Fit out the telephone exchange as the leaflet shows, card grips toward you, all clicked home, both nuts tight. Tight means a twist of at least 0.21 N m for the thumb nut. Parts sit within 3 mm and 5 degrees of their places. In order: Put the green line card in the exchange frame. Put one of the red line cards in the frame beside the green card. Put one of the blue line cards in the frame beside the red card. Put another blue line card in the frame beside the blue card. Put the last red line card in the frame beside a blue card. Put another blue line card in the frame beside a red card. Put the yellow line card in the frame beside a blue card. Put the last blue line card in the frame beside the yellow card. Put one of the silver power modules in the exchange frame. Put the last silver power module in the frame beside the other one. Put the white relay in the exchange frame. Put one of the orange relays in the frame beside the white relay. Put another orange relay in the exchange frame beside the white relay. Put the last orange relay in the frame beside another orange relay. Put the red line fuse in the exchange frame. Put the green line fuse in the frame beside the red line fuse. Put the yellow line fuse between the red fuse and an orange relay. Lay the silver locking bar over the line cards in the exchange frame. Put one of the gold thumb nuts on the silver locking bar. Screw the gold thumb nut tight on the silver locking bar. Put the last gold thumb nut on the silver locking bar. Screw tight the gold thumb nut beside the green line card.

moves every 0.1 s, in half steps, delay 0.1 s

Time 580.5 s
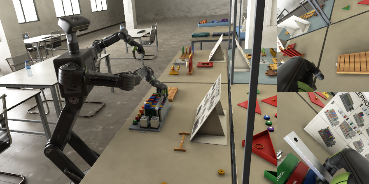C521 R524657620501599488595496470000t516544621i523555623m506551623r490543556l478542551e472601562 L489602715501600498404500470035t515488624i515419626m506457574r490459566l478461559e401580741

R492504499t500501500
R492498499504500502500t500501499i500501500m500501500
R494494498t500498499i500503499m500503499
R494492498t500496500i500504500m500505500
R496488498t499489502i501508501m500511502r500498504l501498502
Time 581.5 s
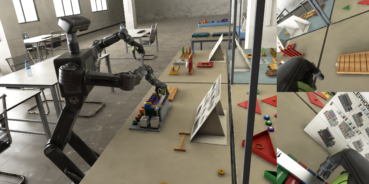C521 R523655620500600491595497470026t515526624i524565625m506569625r490541563l478539556e472601560 L489602715501600498404500470035t515488624i515419626m506457574r490459566l478461559e401580741

Rm500497500r500500502l501500502
Rr500500502
R497494497t500494500i500507500m500505500l500500502
R498476495t500492500i500509500m500508500r500499501l500500502
R497458486500502500500r500499501
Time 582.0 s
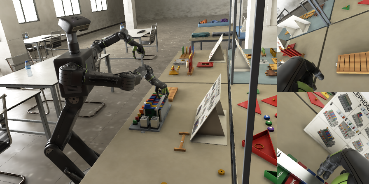C521 R523653620500600491595497470034t515523624i524571625m506571625r490541565l478539559e472600559 L489602715501600498404500470035t515488624i515419626m506457574r490459566l478461559e401580741

R492460453503508499500
R488474421503514499500
R487486401502518501500e499494421
R486494394502518501500e493498419
R486498394500518500500e487502418
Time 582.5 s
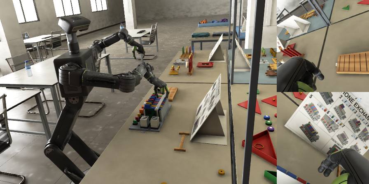C521 R521647600500600493591497458040t515520624i524574625m506575625r490540566l479539560e472598541 L489602714501600498404500471035t515488624i515419626m506457574r490459566l478461559e401580741

R485498396500518500500e481504421
R485500396500518500500e477502421
R486500394502518501500e473500421
R486500394502518501500e469496424
R487500392500518500500
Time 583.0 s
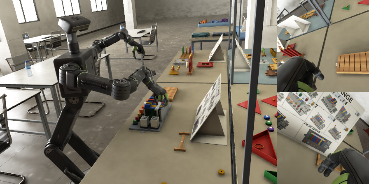C521 R518647571499600494582497443040t515520624i524574625m506575625r490540566l479539560e465598518 L489602715501600498404500470035t515488624i515419626m506457574r490459566l478461559e401580741

R488500395500518500500
R487500397501518498500
R485502396501518498500
R485504396502518501500e453492441
R487506397502518501500e452488445
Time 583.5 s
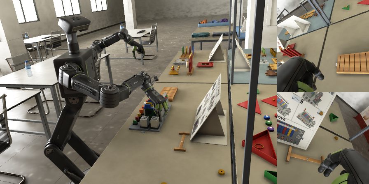C521 R514648543499600495571498430040t515520624i524574625m506575625r490540566l479539560e453598500 L489602715501600498404500470035t515488624i515419626m506457574r490459566l478461559e401580741

R485508396501518498500e449494450
R486512394501518498500e448496454
R486516394501518498500e450496459
R485520396500518500500e452496465
R485520398500518500500e454498470
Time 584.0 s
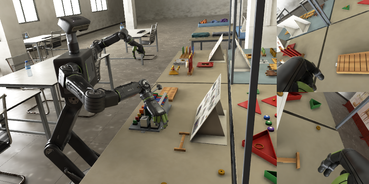C521 R511653512499600496557498418040t515520624i524574625m506575625r490540566l479539560e438596487 L489602714501600498404500470035t515488624i515419626m506457574r490459566l478461559e401580741

R486520401501518498500e457496473
R486524401501518498500e462496477
R486524401501518498500
R486524401501518498500
R486524401499518497500
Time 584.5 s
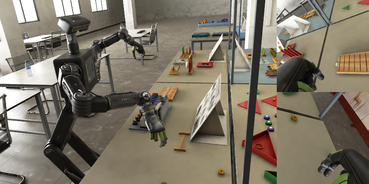C521 R508659487499600498543498410040t515520624i524574625m506575625r490540566l479539560e428595481 L489602714501600498404500470035t515488624i515419626m506457574r490459566l478461559e401580741

R486522399499518497500
R486522401501518498500
R486522401501518498500
R487522403499516497500e496498498
R486520409499516497500
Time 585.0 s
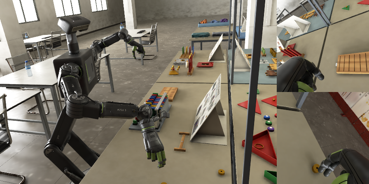C521 R504666457500600498526498403040t515520624i524574625m506575625r490540566l479539560e424596479 L489602714501600498404500470035t515488624i515419626m506457574r490459566l478461559e401580741

R490514426499512497500
R493510449500508500500
R496504474498506499500
R496500494498502499500
hold
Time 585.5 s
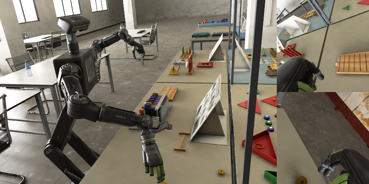C521 R503669447501600498520498402040t515520624i524574625m506575625r490540566l479539560e425597480 L489602714501600498404500470035t515488624i515419626m506457574r490459566l478461559e401580741

hold
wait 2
R500496500
R501496503
hold
hold
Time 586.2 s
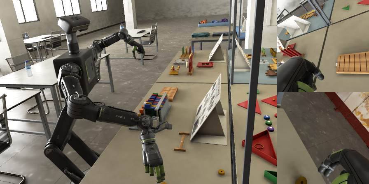C521 R504669448501600498521498402040t515520624i524574625m506575625r490540566l479539560e425597480 L489602714501600498404500470035t515488624i515419626m506457574r490459566l478461559e401580741

R498498499
hold
R502506501
R510520502
R518534503
R523546503
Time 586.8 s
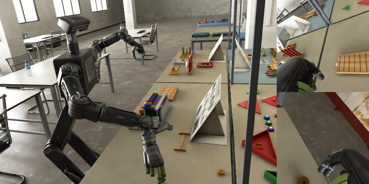C521 R505672448501600498521498402040t515520624i524574625m506575625r490540566l479539560e428600482 L489602714501600498404500470035t515488624i515419626m506457574r490459566l478461559e401580741

R516548503
R506540502
R500526500
hold
R497500501
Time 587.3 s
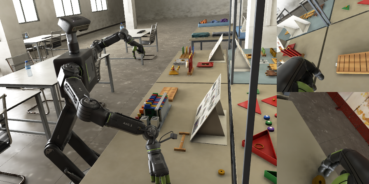C521 R509682448501600498521498402040t515519624i524574625m506575625r490540566l479539560e433605486 L489602714501600498404500470035t515488624i515419626m506457574r490459566l478461559e401580741

hold
hold
Rt500505500i500495500m500495500
R499498502
Rt500505500i500496500m500495500
R500498500t500505500i500496500m500495500
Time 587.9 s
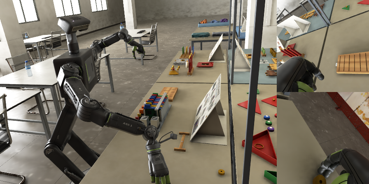C521 R509682448501600498521498402032t515523624i524570625m506570625r490540566l479539560e433605486 L489602714501600498404500470035t515488624i515419626m506457574r490459566l478461559e401580741

Rt500504500i500496500m500495500
Rt500504500i500495500m500495500
Rt500505500i500495500m500495500
Rt501500500i500495500m500497500
Rt501504499i500499500m500498499
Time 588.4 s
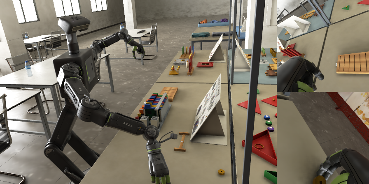C521 R509682448501600498521498402022t515527625i524564626m506564626r490540566l479539560e433605486 L489602714501600498404500470035t515488624i515419626m506457574r490459566l478461559e401580741

Rt501511497i499497499m500496498r500500498l500501498
Rt501518495i499494498m500493497r500500497l501500497
Rt501518495i499493497r500500497l501500497
R497494501t501518495i499491497m500491496r500500497l501501497
R498476504t502517495r500500497l501500498
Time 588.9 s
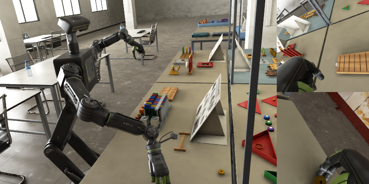C521 R509682449500600498521498402020t515529624i524564625m506563625r490540562l479539556e433605486 L489602714501600498404500470035t515488624i515419626m506457574r490459566l478461559e401580741

R500454511500494500500r500500497l500500498
R500450541500476500500m499491497r500500497l500500498
R499456574500458500500e458466471
R500466593500446500500r500501497l500501498
R500474602502444501500
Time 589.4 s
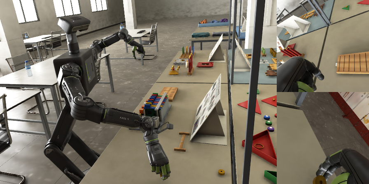C521 R509672460501600497542497409019t515529624i524564625m506563625r490540559l479540553e424597480 L489602714501600498404500470035t515488624i515419626m506457574r490459566l478461559e401580741

R501476605502442501500
R504476604503442499500r499501499l500501499
R502476603502442501500
R500476602502442501500
R502474603502442501500r500502499e499488497
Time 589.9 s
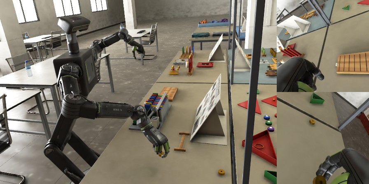C521 R510666488501600499583498444019t515529624i524564625m506563625r490542556l478541551e419595477 L489602714501600498404500470035t515488624i515419626m506457574r490459566l478461559e401580741

R501476600500442500500e504488500
R501476600500442500500e510492502
R500476602502444501500
R502476603502444501500
R502474603502442501500
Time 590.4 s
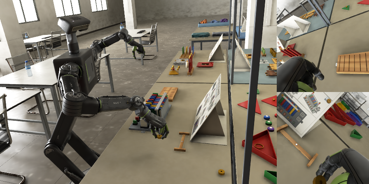C521 R510660516501600499600499495019t515529624i524564625m506563625r490543556l478541551e423593479 L489602714501600498404500470035t515488624i515419626m506457574r490459566l478461559e401580741

R500474602502442501500
R498476601501442498500
R500476602501444498500e547496522
R500476602500444500500e554494527
R501474600500442500500e558496533
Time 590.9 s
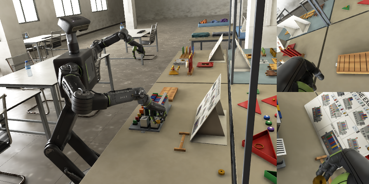C521 R511654545501600500588499548019t515529624i524564625m506563625r490543556l478541551e434593484 L489602714501600498404500470035t515488624i515419626m506457574r490459566l478461559e401580741

R500476598500442500500
R502476598500442500500
R501476600500444500500
R500474598500444500500
R500478591500448500500
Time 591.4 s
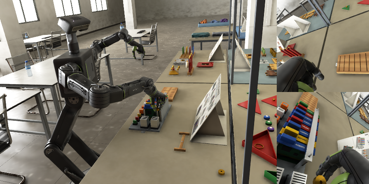C521 R512648572500600500550500587019t515529624i524564625m506563625r490543556l478541551e452593497 L489602714501600498404500470035t515488624i515419626m506457574r490459566l478461559e401580741

R500498567500462500500
R499516539500478500500e526510535
R499514513502490501500e511504515
R497502501503498499500
R497498497
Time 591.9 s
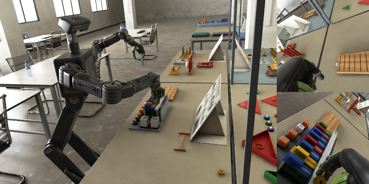C521 R512648586500600501526499597019t515529624i524564625m506563625r490543556l478541551e458595506 L489602714501600498404500471035t515488624i515419626m506457574r490459566l478461559e401580741

hold
hold
hold
hold
R497498497
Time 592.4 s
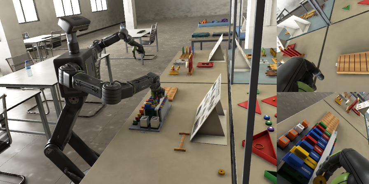C521 R512648586500600501526499596019t515529624i524564625m506563625r490543556l478541551e458595505 L489602715501600498404500470035t515488624i515419626m506457574r490459566l478461559e401580741

hold
hold
hold
R500504496502500501500
R500510496
R500512496502500501500i498490497
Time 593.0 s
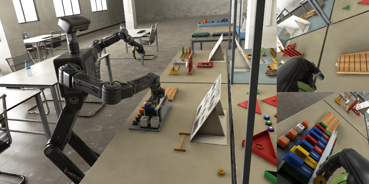C521 R512649585500600501526499596019t515529624i524564625m506563625r490543556l478541551e458596505 L489602715501600498404500470035t515488624i515419626m506457574r490459566l478461559e401580741

R499508497
R497504497
R495500496
R494500498
R496502500
